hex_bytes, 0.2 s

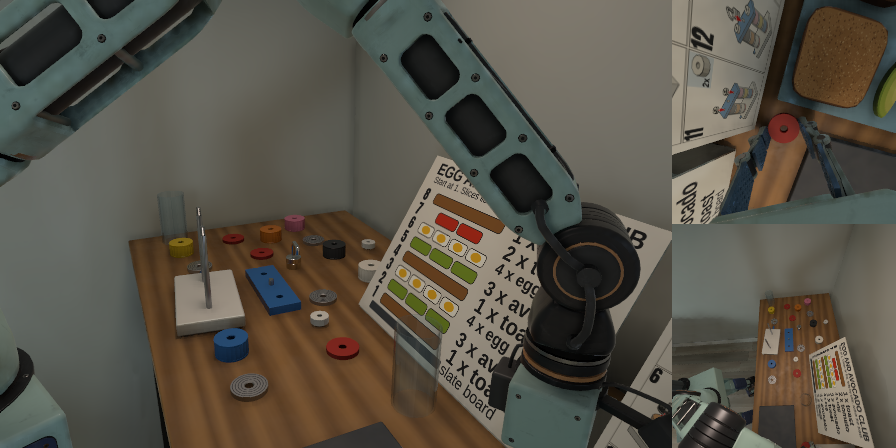R 185 428 349, -1 100 0, -56 0 -83, 50. Base. Camera 452, 0 34 94, 100 -1 0

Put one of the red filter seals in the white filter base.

76D7D06E77FE7FD7E4B98800800800
